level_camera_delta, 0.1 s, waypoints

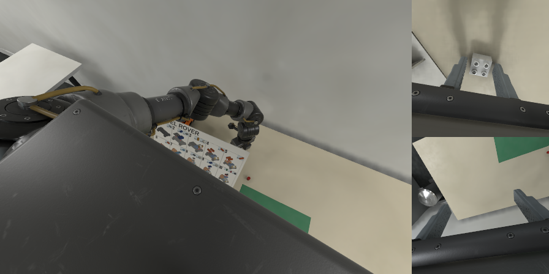R 568 281 -57, 0 100 0, -85 0 53, 110. L 179 808 360, 0 100 0, 88 0 48, 45. Base. Head 32 62. Camera 831, 0 88 47, 100 0 0

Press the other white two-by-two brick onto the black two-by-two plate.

R500500500 L500504500500501500500 B500500500 E497500
